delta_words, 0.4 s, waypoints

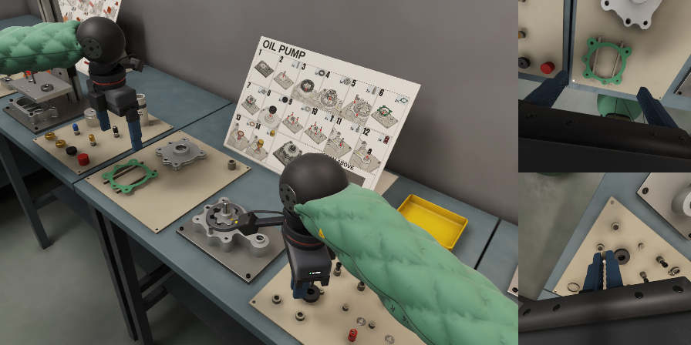R 78 532 393, 0 100 0, -14 0 99, 6. L -294 480 752, -1 100 0, 77 0 -64, 108. Base. Camera 1388, 2 61 79, 100 -3 0

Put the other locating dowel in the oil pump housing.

R left 82 up 51 away 103 cw 24 close 6 L left 1 down 1 away 1 tipaway 0 B500500500
